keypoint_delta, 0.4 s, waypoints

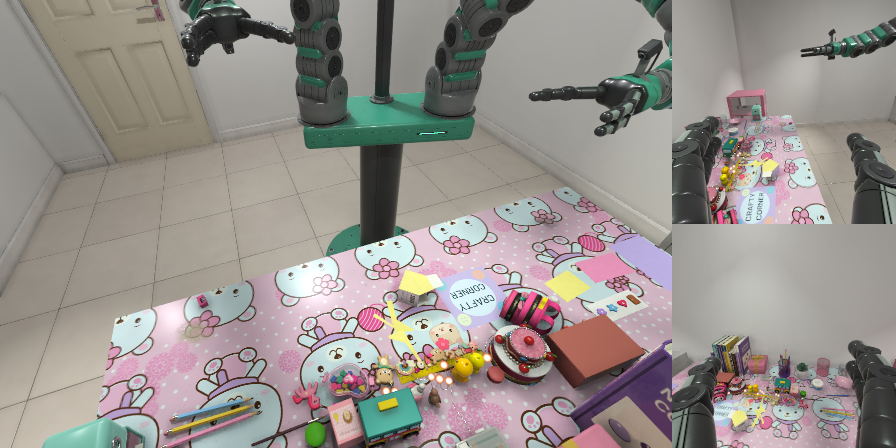R -150 123 536, 44 8 -89, -89 -3 -45, 126, tips 0 -75 146, 12 74 147, -12 74 147. L 388 252 538, -97 7 -24, -23 9 97, 126, tips 0 75 145, 12 -74 147, -12 -74 147. Camera 604, -4 68 73, 100 5 0

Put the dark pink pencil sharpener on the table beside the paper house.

R495512498496499497504499501t500506502i500495501m500495501
